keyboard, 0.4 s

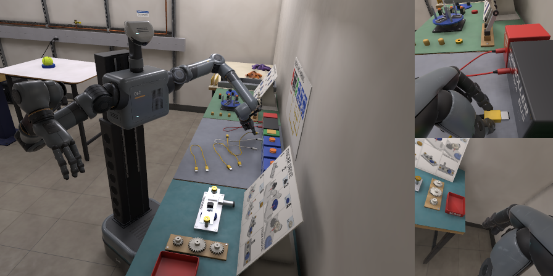R -399 473 711, 0 100 0, 78 0 -63, 96, tips 17 -13 122, 29 106 123, 6 107 125, -18 107 121. L 308 741 1520, 50 87 -2, 16 -12 -98, 2, tips 17 -33 123, 24 -58 125, 6 -45 63, -14 -43 56. Base. Camera 789, 2 46 89, 100 -4 0

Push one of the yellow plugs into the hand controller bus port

L> d5 x2
